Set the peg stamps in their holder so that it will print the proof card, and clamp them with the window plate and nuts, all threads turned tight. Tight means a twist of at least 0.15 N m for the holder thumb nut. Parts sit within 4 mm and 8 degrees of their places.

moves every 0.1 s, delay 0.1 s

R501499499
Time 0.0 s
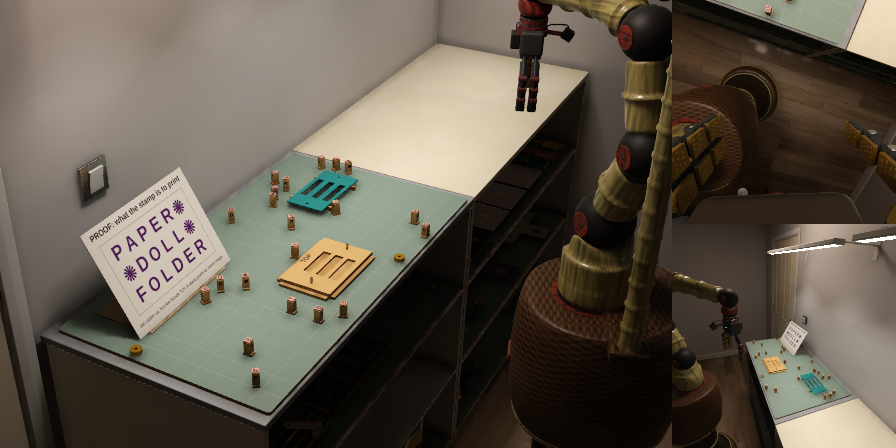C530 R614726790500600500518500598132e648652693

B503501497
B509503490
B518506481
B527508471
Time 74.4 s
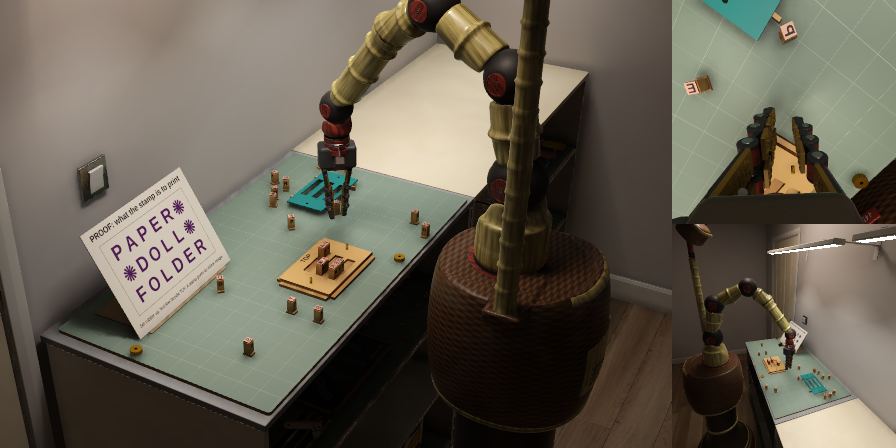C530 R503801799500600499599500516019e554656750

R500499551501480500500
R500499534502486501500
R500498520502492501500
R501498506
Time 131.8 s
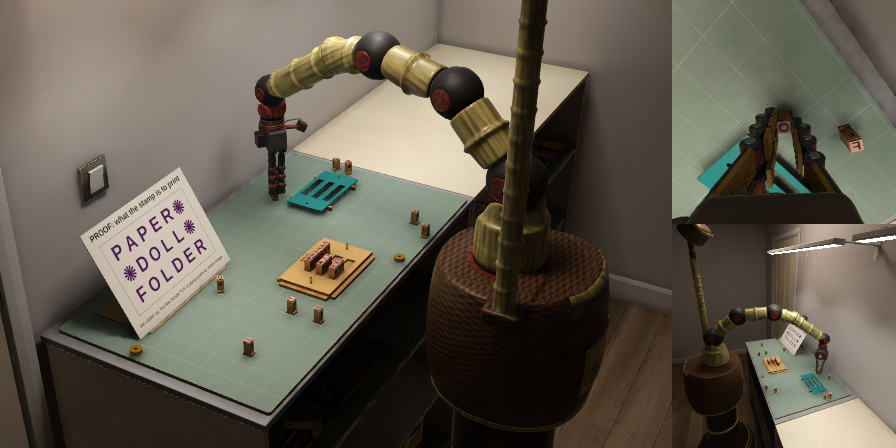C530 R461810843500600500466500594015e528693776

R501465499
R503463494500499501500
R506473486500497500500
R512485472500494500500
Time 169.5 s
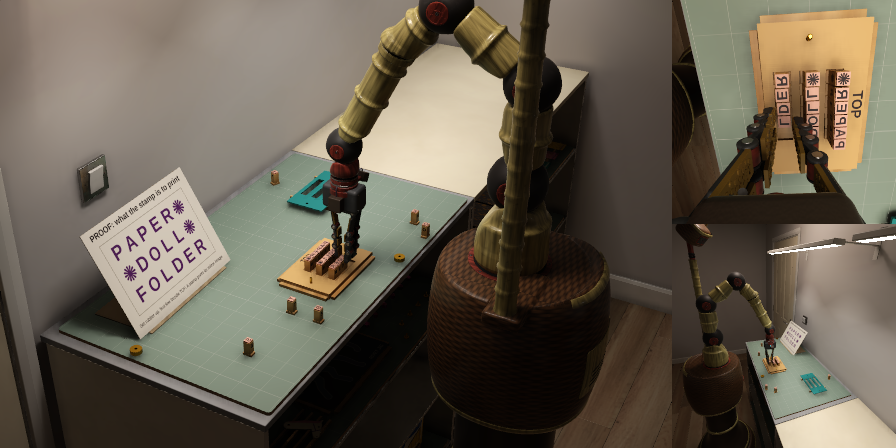C530 R507804751500600500415500552019e558648726

R523492518500519500500
R537497529500530500500
R548499537500540500500
R555499542500545499500
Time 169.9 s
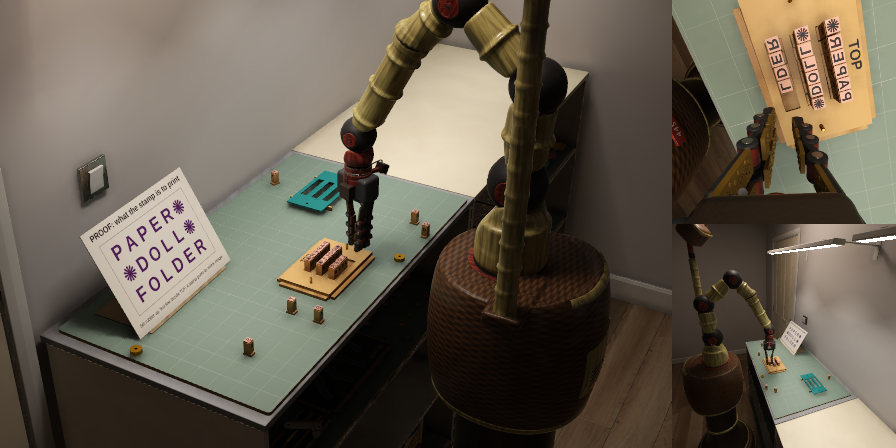C530 R517801759499600500435500576019e564646727

R558499544500548499500
R558499544501548499500
R557498544501549499500
R554499541501546498500
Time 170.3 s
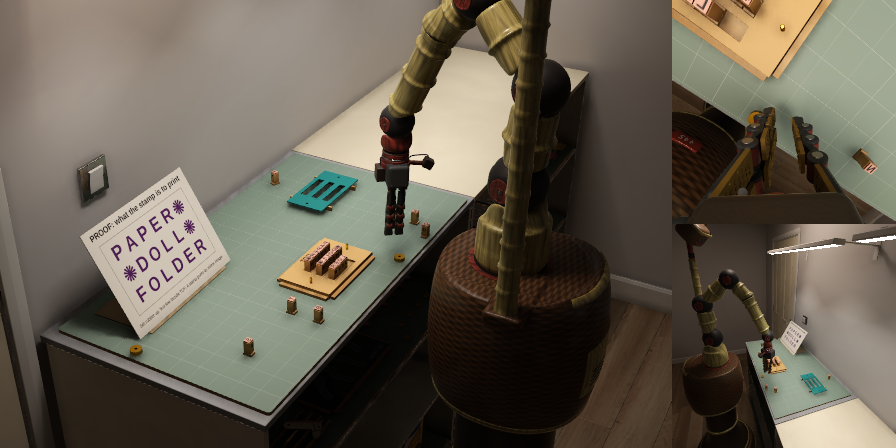C530 R539801777498600499495501600019e574644733

R549499538501542498500
R539499529501532498500
R526498519501521498500
R513499509501511498500
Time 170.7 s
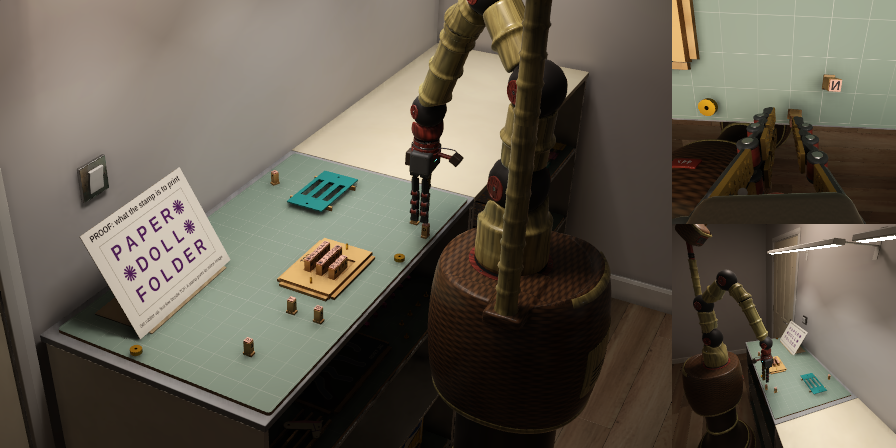C530 R557801791498600499546502589019e582645740

R505499503
R501499500501501499500
hold
hold
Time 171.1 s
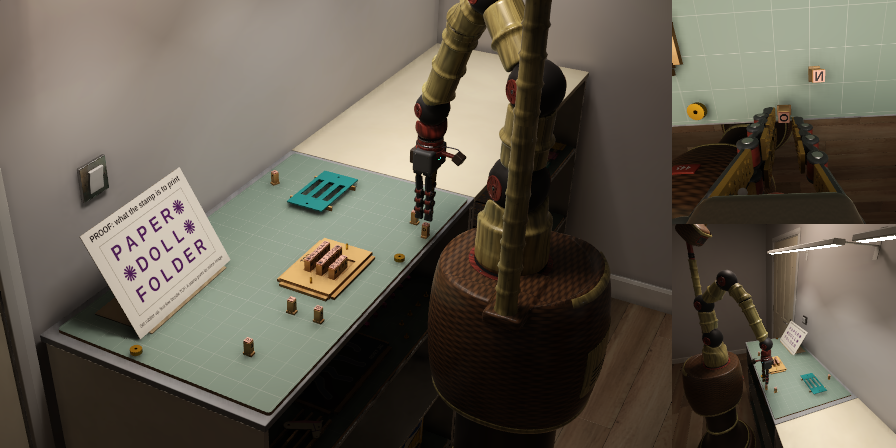C530 R559801792500600500552501586019e583645741

hold
hold
R501498497
hold
hold
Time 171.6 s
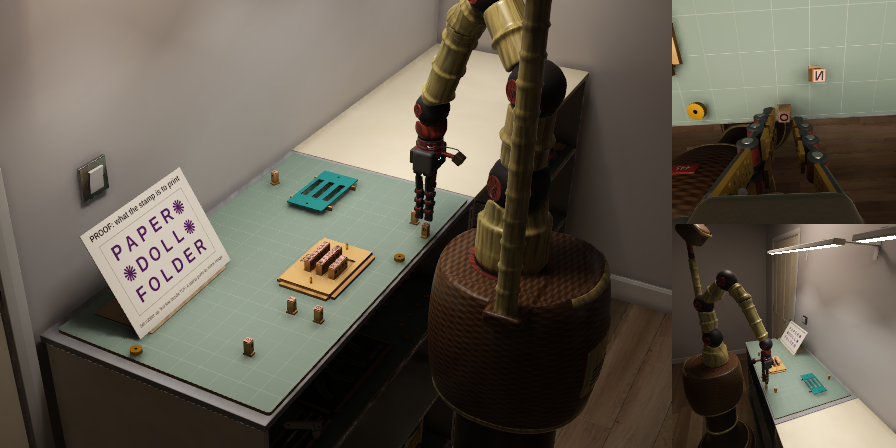C530 R559801792500600500552500586019e583645741

hold
R501503499500501500507
R502508499
R502516499
R501520499
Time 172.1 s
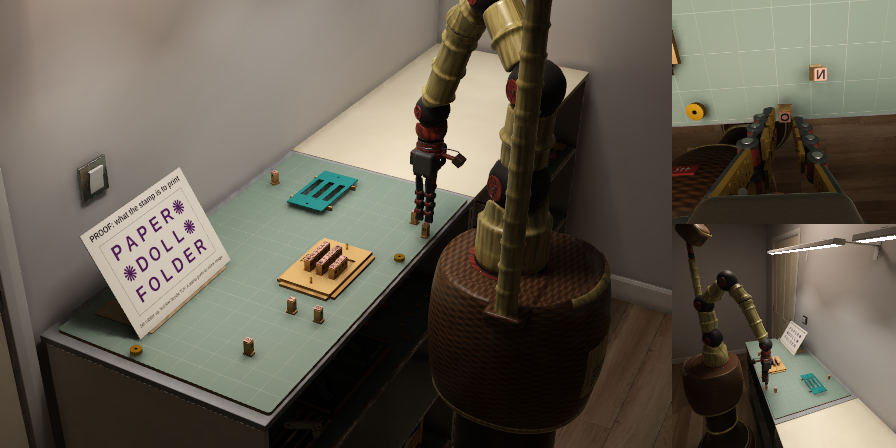C530 R560803792500600500552500585019e582646742

R501518499
R501512499
R501504499
hold
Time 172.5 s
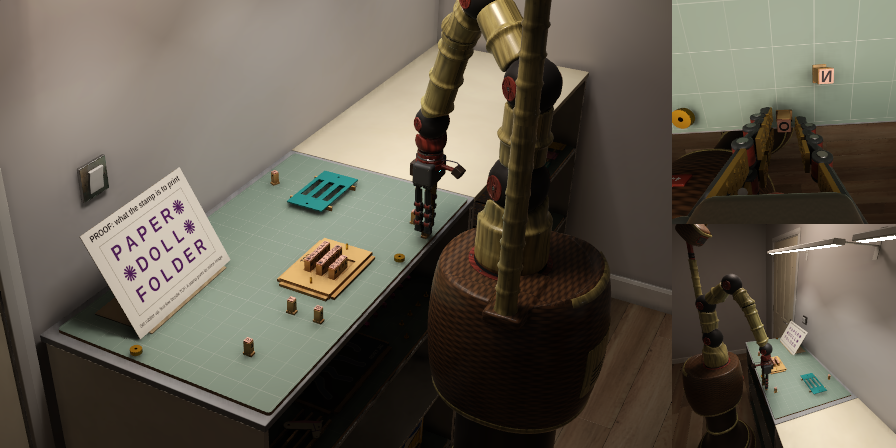C530 R560810792500600500552500585026e580650747

hold
R500499499500500500484
R500499499
hold
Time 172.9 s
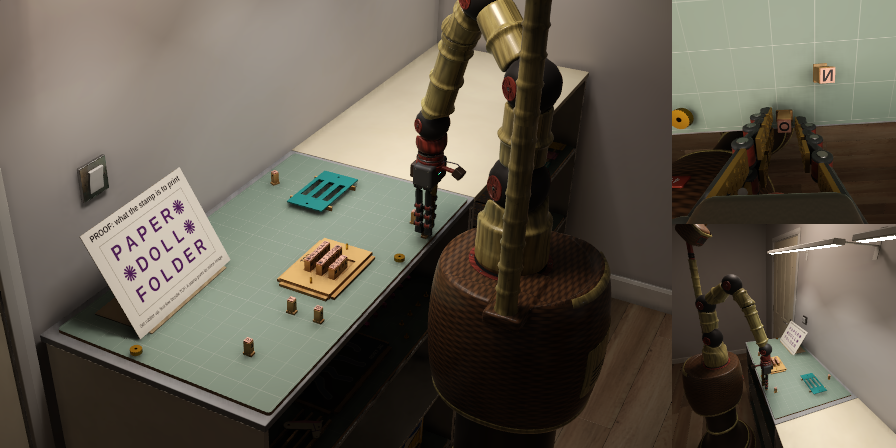C530 R560811792500600500552500585026e580650748

hold
hold
hold
R501497499
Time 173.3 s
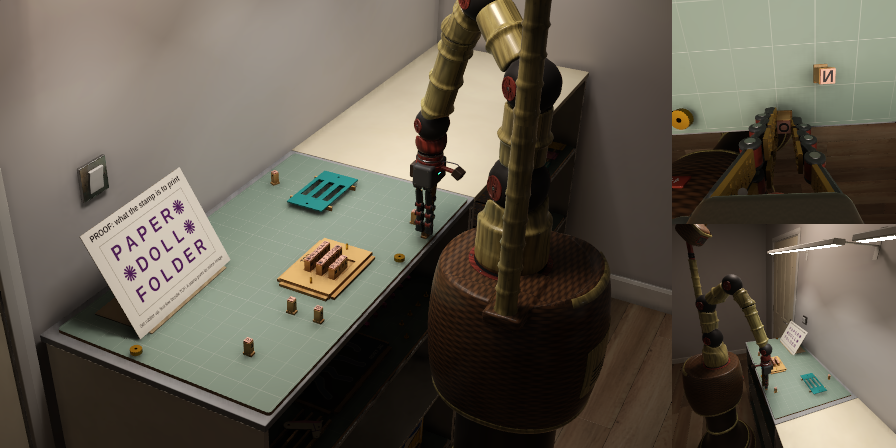C530 R560811792500600500552500585016e580650748

R501492499500500500494
R500484499
R500471499
R499462499500499500500
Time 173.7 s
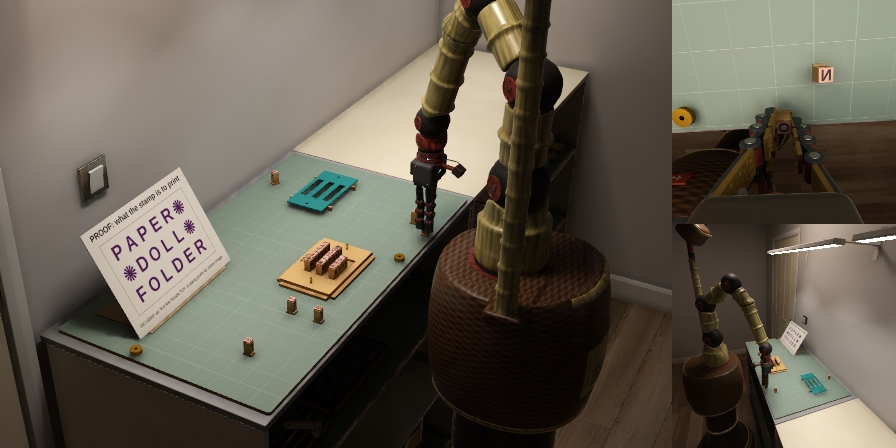C530 R560808792500600500552500585015e581648746

R494467495500494500500
R486478489500487500500
R472490479500475500500
R459496470499464500500
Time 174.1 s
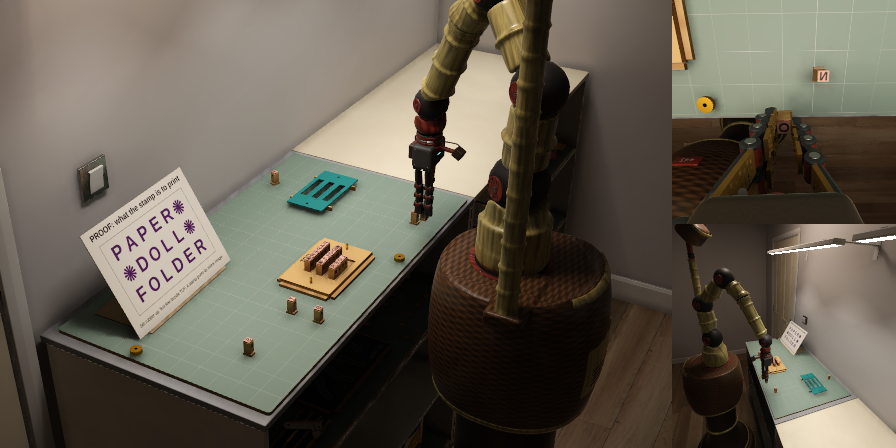C530 R557796790500600501545500589015e583642736

R450499462499455500500
R445498458499450501500
R444498456499448502500
R444499456498448502500
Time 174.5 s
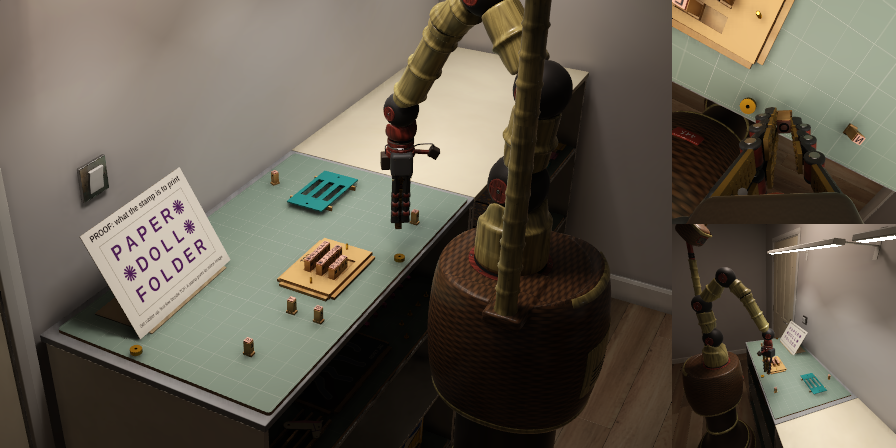C530 R538796777502600501489499599015e577642730

R446499458498450501500
R450500462498455501500
R462501471498465502500
R475504481498476502500
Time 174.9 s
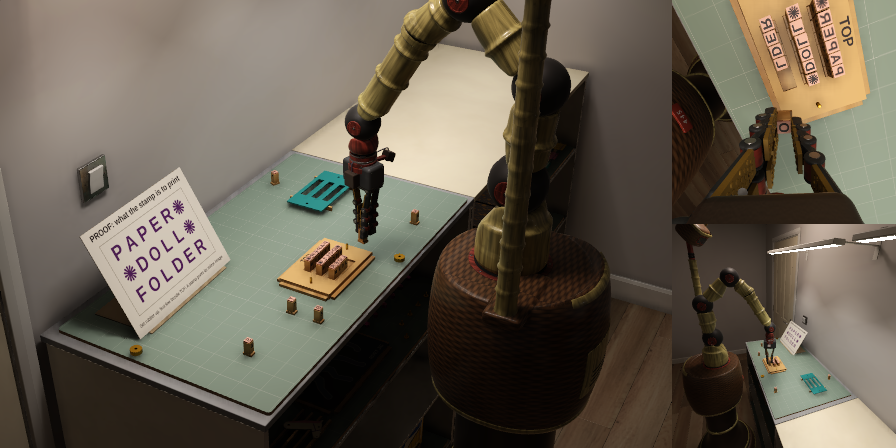C530 R516796760502600501428500570015e567643726

R488511491499487502500
R497519497
R501520500
R502514501
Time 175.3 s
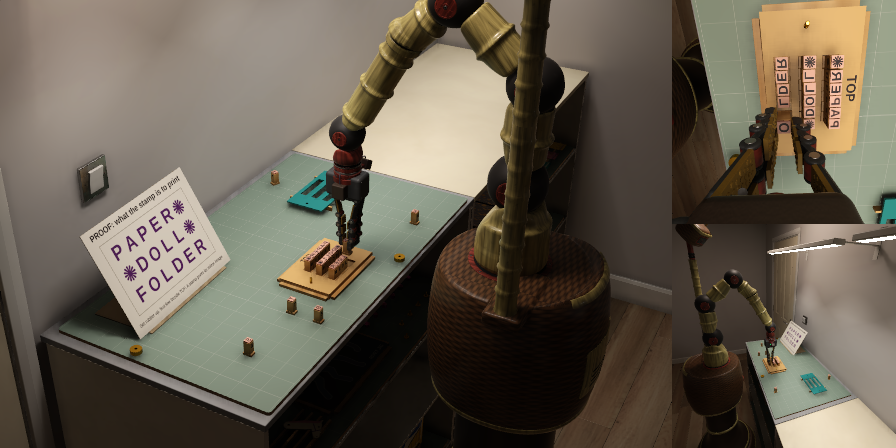C530 R509800754500600500414500551015e561646726

R501506500
hold
hold
hold
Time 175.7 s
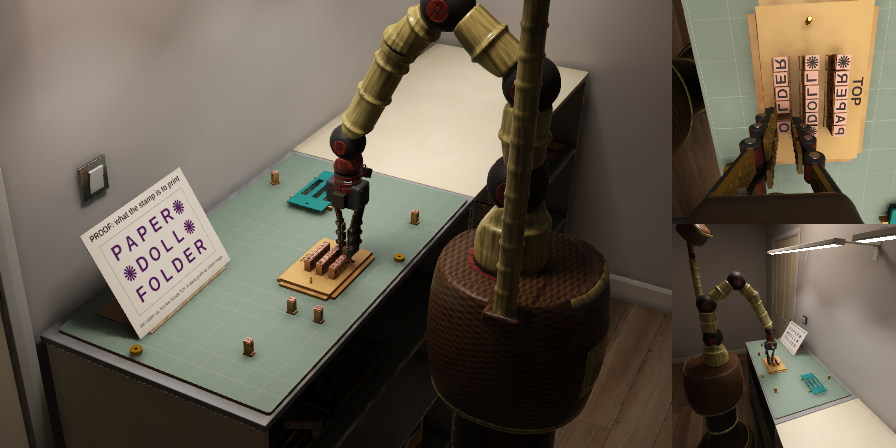C530 R509805755500600500414500552015e559648728

hold
hold
R502499501
R502499502
hold
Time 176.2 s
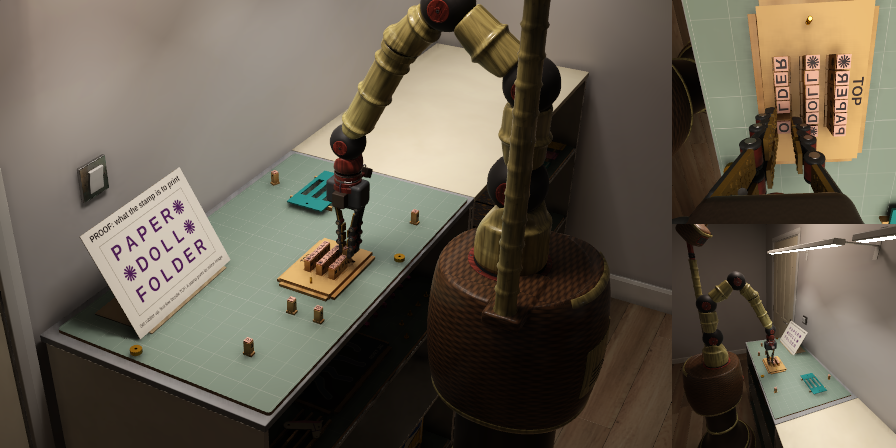C530 R509805755500600500414500552015e559648728

hold
hold
R501501499
R500503498
R500504498
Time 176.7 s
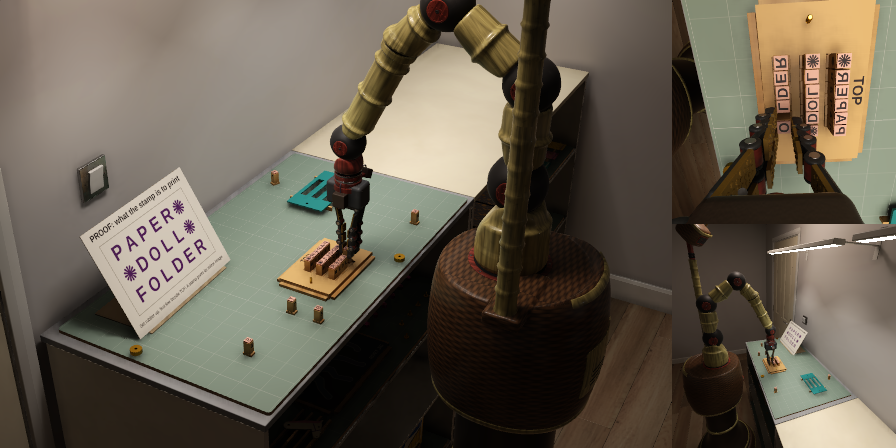C530 R509805755500600500414500552015e558648728

R500503499
R501503500
R501503500
R501503500
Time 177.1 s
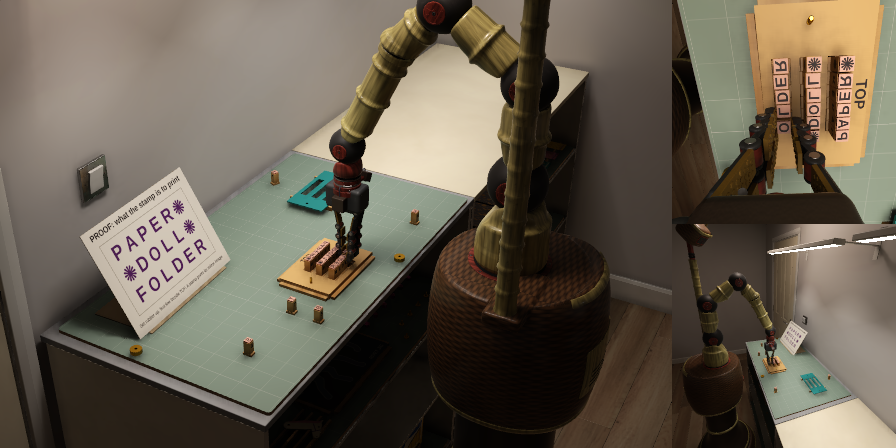C530 R508807754500600500414500552015e557649728

R501502500
R501501500
R501499499
R501499499
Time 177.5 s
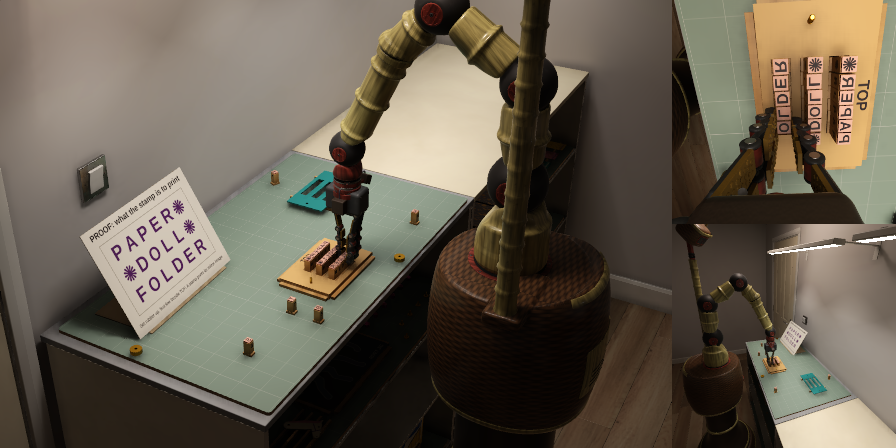C530 R508808754500600500414500552015e556650729

hold
hold
R501499500499500500510
R501499500499500500504
hold
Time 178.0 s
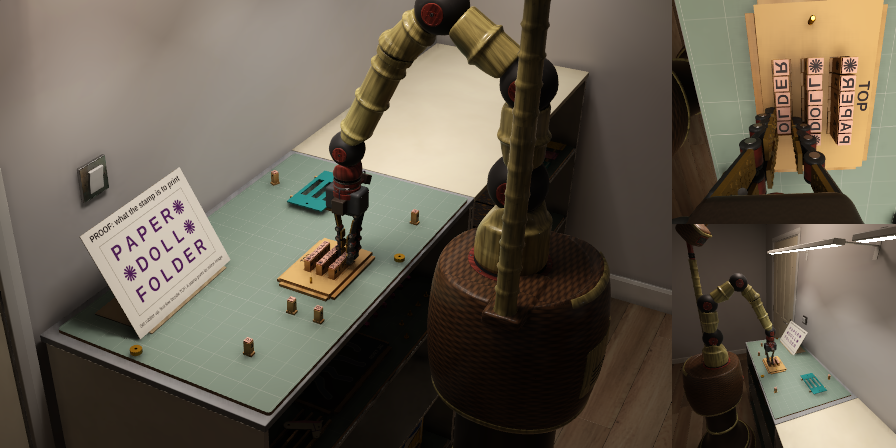C530 R508808754500600500414500552015e556650729

R501499500
hold
hold
hold
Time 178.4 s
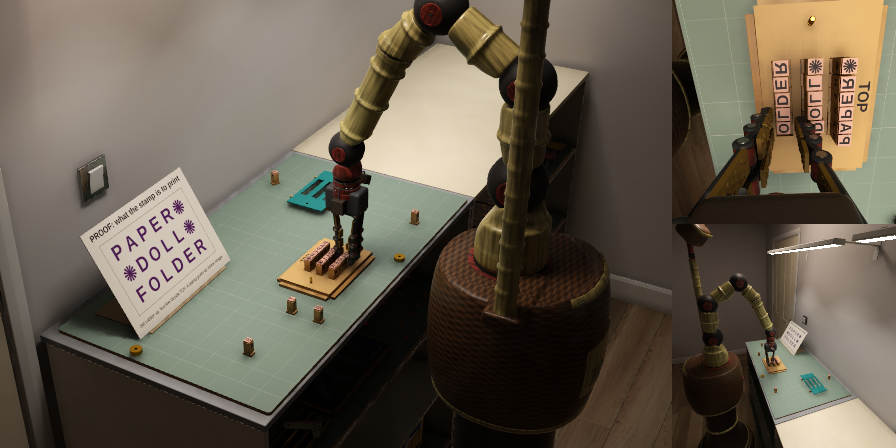C530 R508809754500600499414500552024e556650729

hold
R501496500
R501493500
R501487501
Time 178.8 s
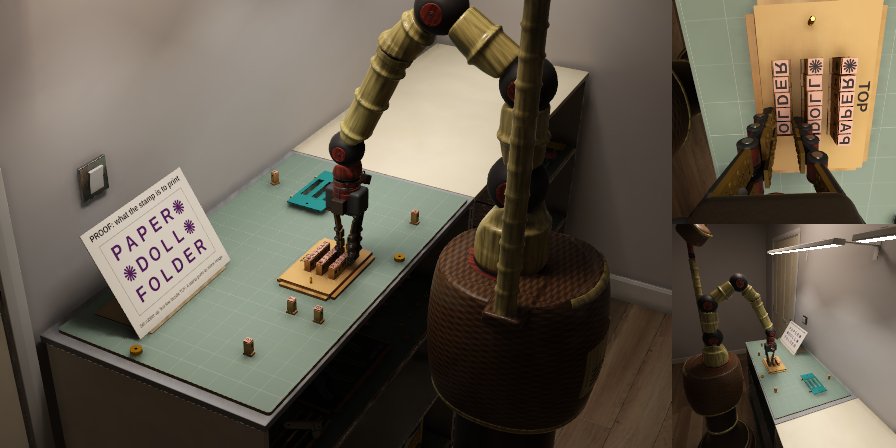C530 R508808754500600499414500552019e556650729

R502481501
R501481501
R502487500
R501494500
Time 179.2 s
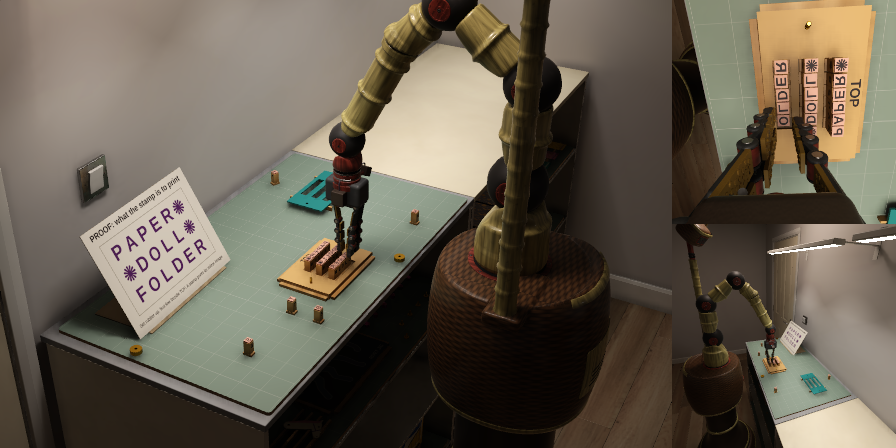C530 R508802754500600500414500552019e560647727

hold
hold
hold
hold
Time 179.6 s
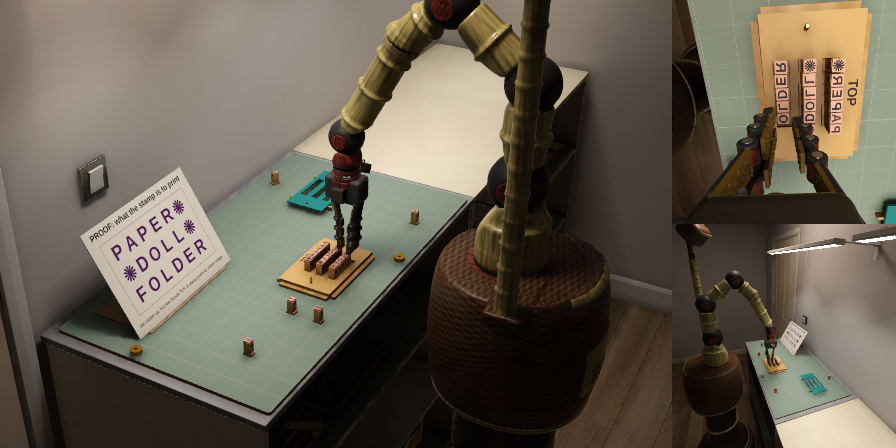C530 R508801754500600499414500552019e560646727

R502498500
hold
hold
R502498500
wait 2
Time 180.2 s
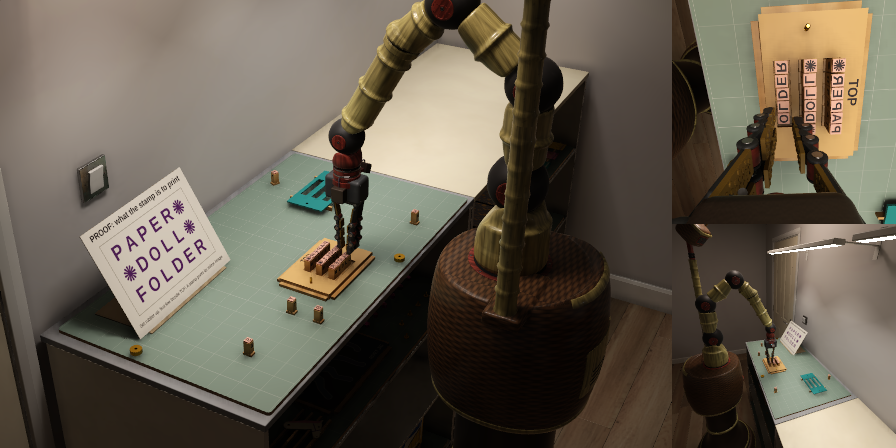C530 R508801754500600499414500552019e561646726

hold
B499497500
B498488500
B496476500
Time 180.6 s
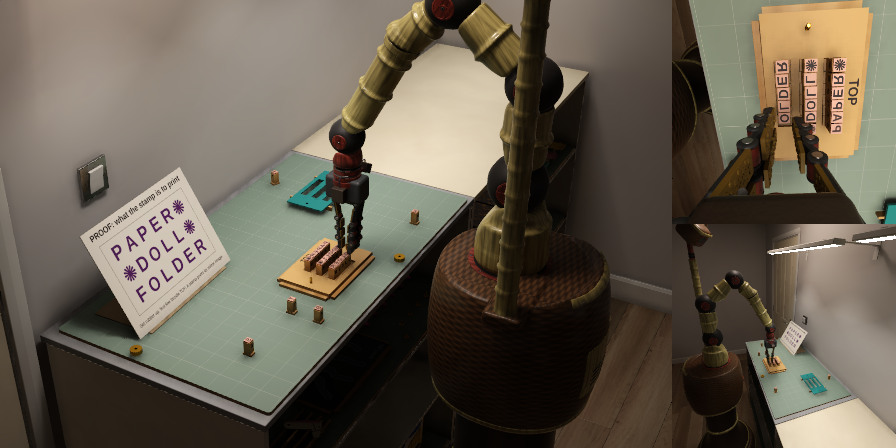C530 R509801754500600500414500552019e561646727

B493463500
B491453500
B490447501
B490445501
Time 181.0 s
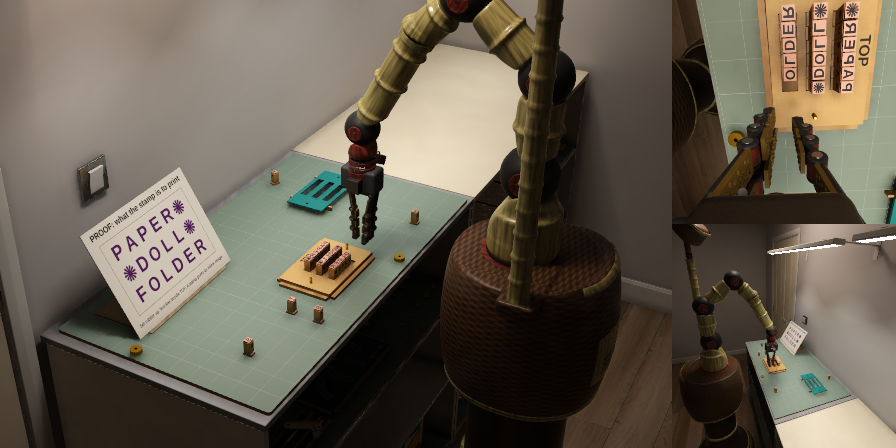C530 R520801767500600499414500552019e570646737

B490446500
B490451500
B492460500
B494471500
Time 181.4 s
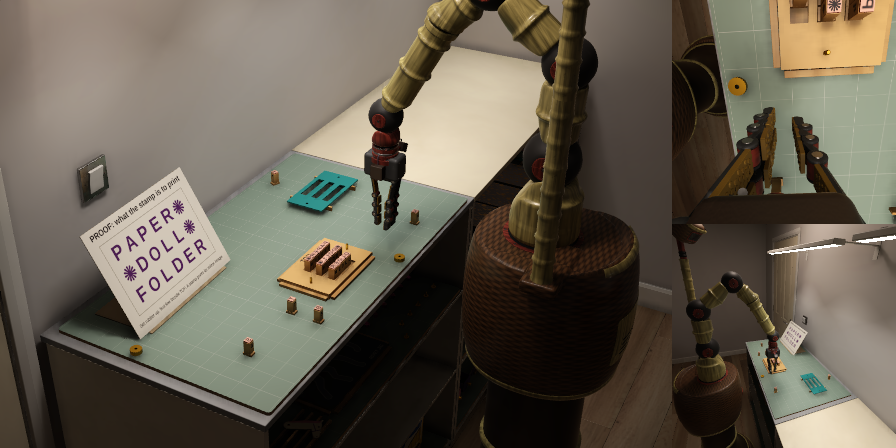C530 R533801783500600499414500551019e584646753

B497484500
B500490500
B503484500
B505470500
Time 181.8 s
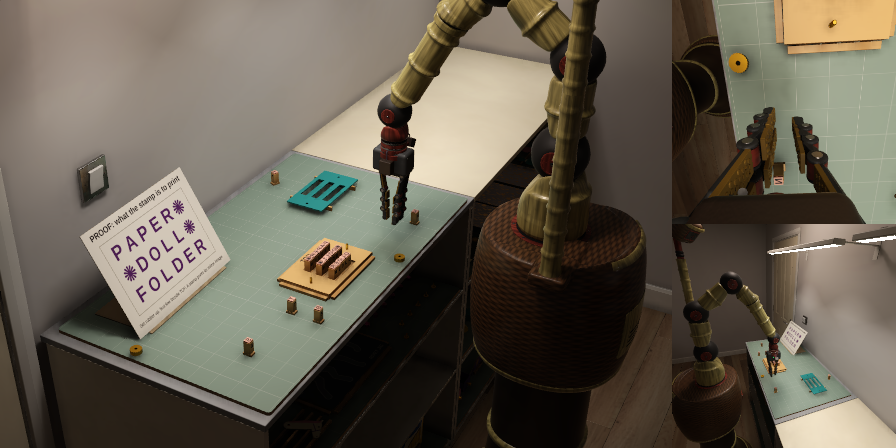C530 R537801787500600500414500551019e589646760

B506455500
B508445499
B509439499
B509438499
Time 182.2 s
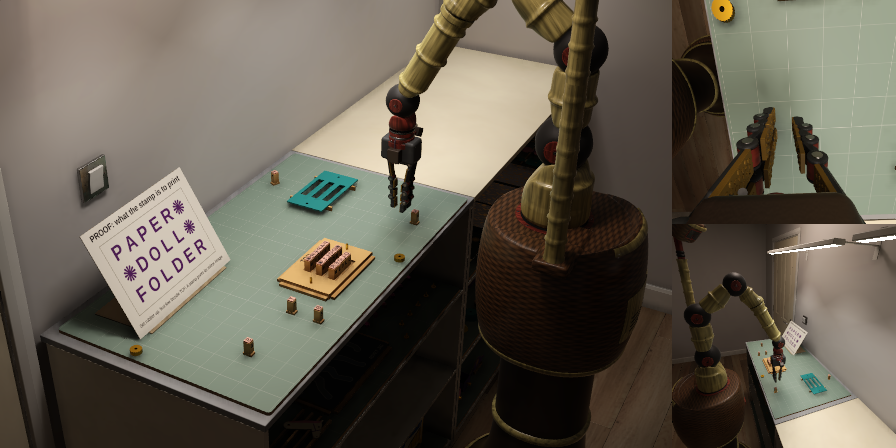C530 R545801806500600499414500552019e596646776

B509441500
B508449500
B506460500
B503474499
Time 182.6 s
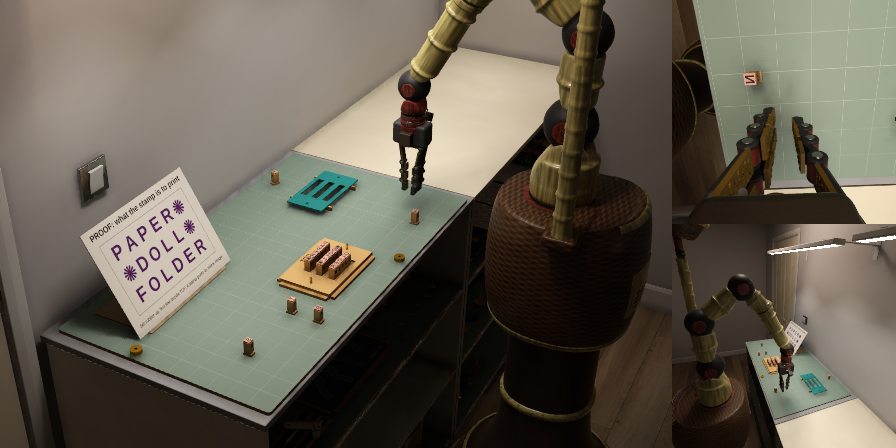C530 R553801827500600499414500552019e604646797

hold
hold
hold
hold
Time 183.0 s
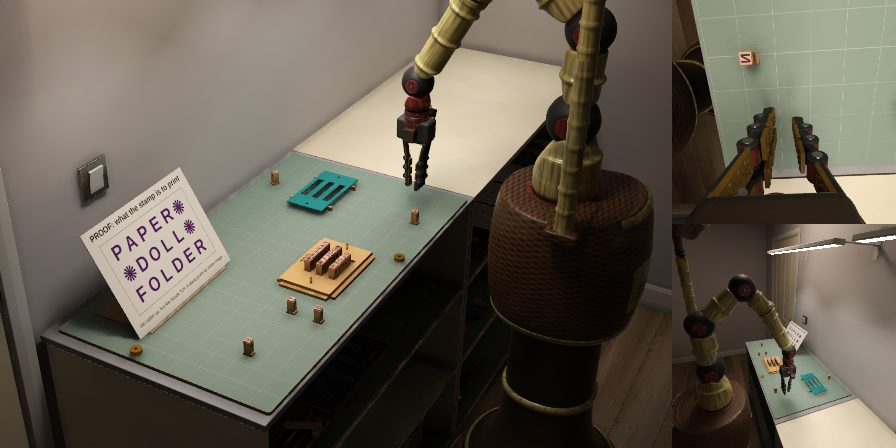C530 R555801831500600499414500552019e607646803

hold
hold
hold
hold
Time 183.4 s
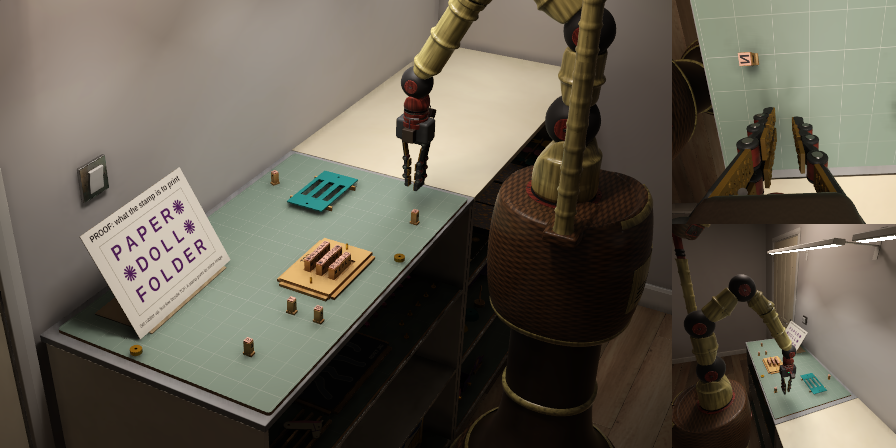C530 R555801831500600499414500552019e607646803

hold
hold
R496499502500498500507
R488499505501495500500
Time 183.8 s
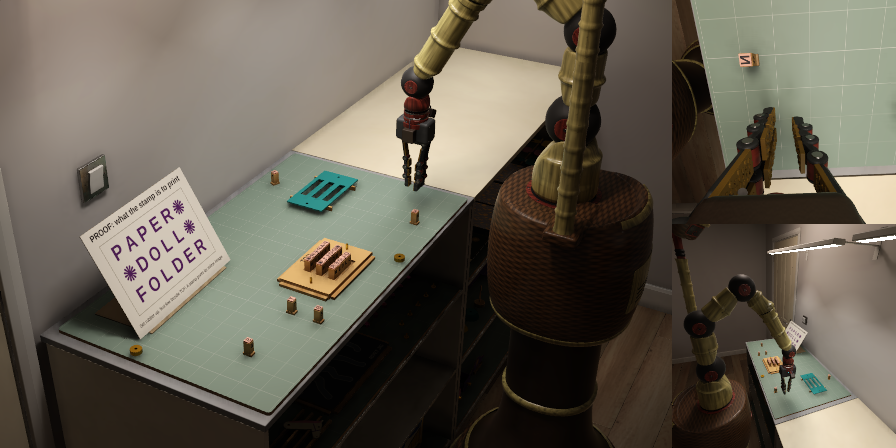C530 R554801831500600499414500552019e607646803

R473499511502490500500
R458498516502485499500
R446498521503481499500
R438499523503478499500
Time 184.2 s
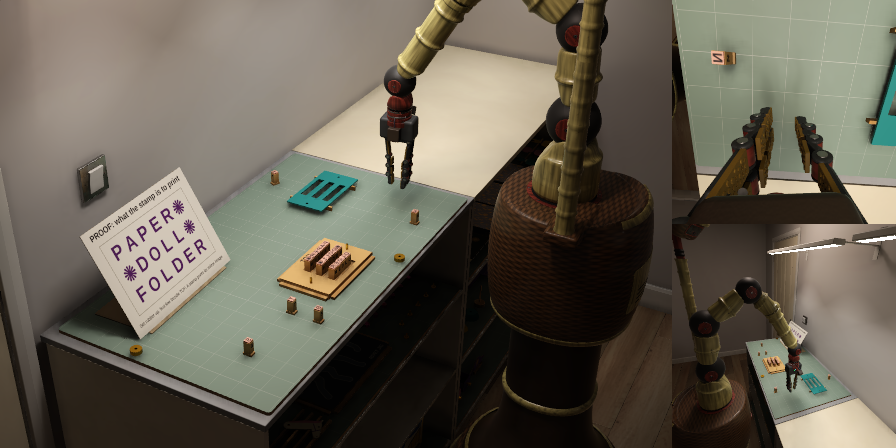C530 R541801836501600502407501537026e600649806

R436499524504476500500
R435498524504476501500
R436497524504476501500
R436498524504476501500
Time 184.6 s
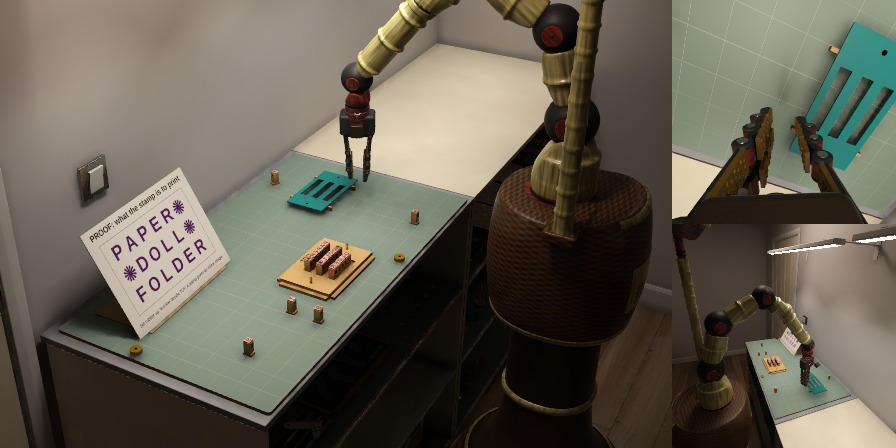C530 R515801845501600507400501505026e584657810

R435498524504476502500
R434498524503476503500
R434498524503476503500
R436498524504477503500
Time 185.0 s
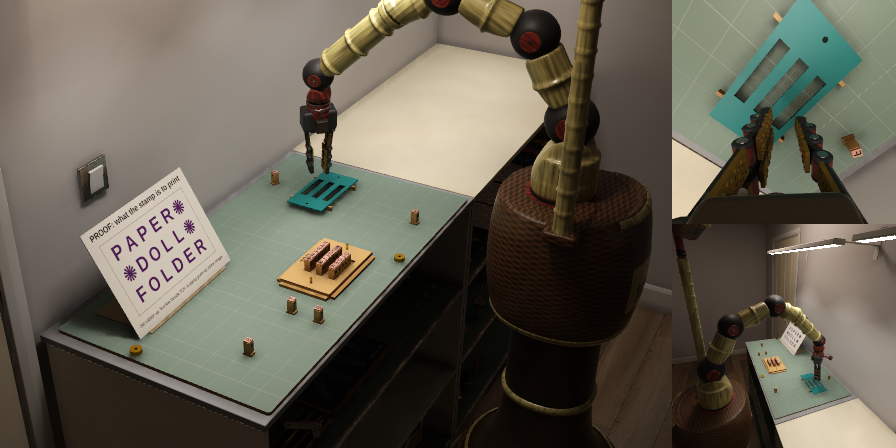C530 R488801855498599511404501472026e570669814

R442498522504479503500
R450498519503481503500
R466497514502487503500
R481497508501492503500
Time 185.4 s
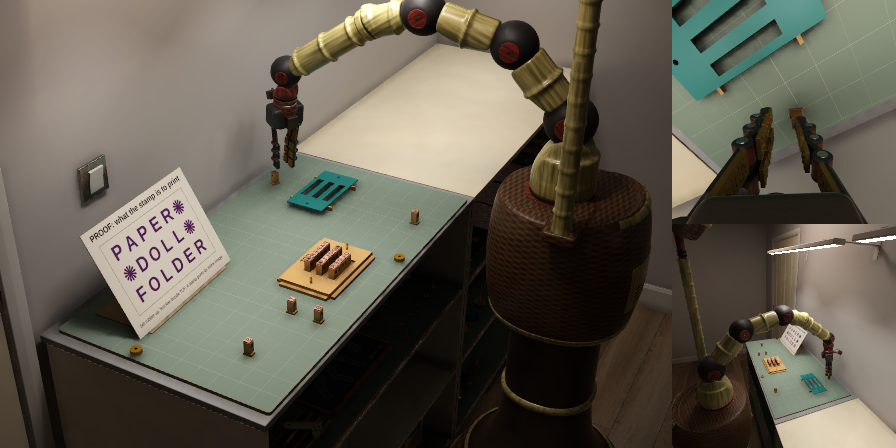C530 R464801863493599514416501446026e558682819

R493496504
hold
hold
hold
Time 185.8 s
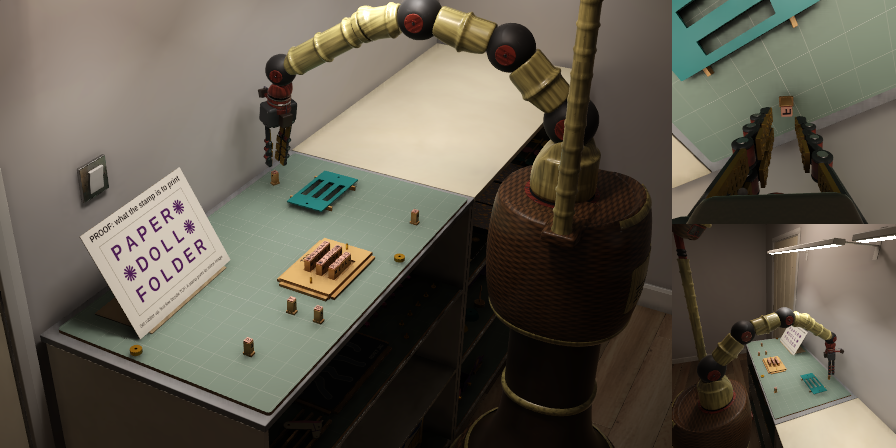C530 R461800865490599514418500442026e556685820

R501499500
hold
hold
R501502499
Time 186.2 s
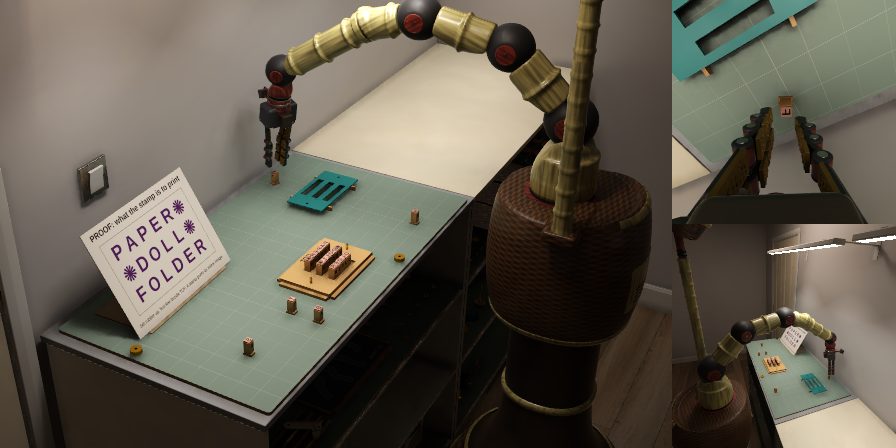C530 R461801865490599514418500442026e556685820

R499507498
R500516498
R500520499
R503519500
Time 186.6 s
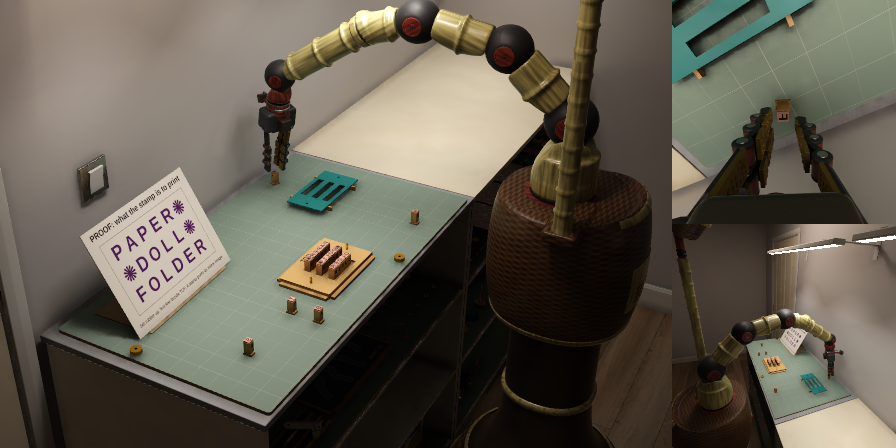C530 R460804864490598514418500442026e555688820

R502511500
R502503501
hold
R502499500
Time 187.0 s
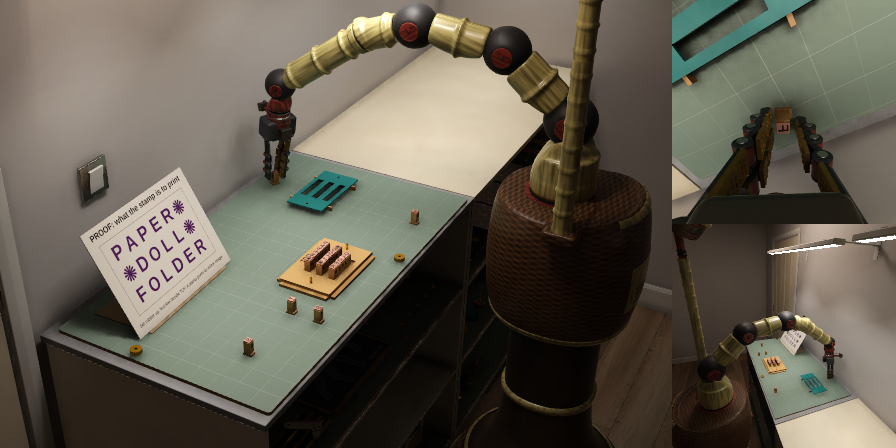C530 R460810864490598514418500442026e553691820

hold
hold
hold
R502498500500500500484
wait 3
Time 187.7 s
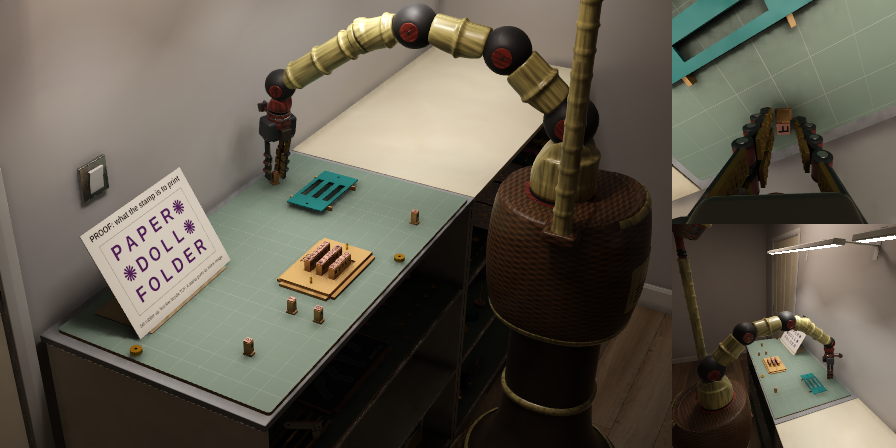C530 R460810864490599514418500442026e553691820

hold
hold
hold
hold
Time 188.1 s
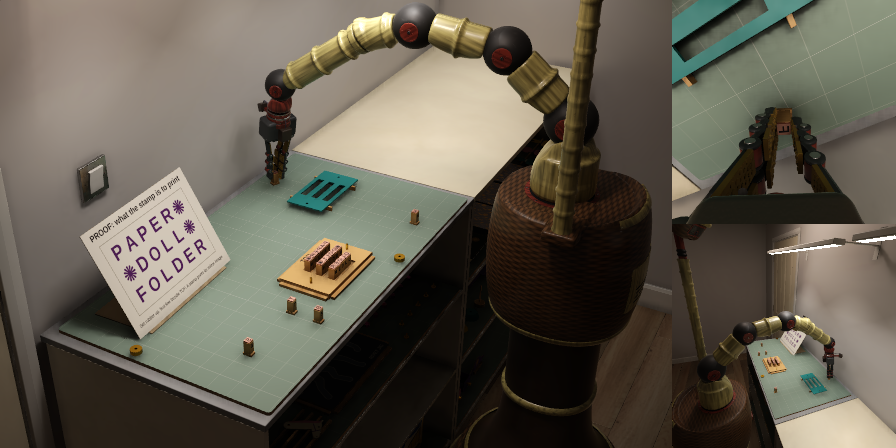C530 R460810864490599514418500442016e553691820

R502497501500500500494
R502491501
R501483501
R501470500
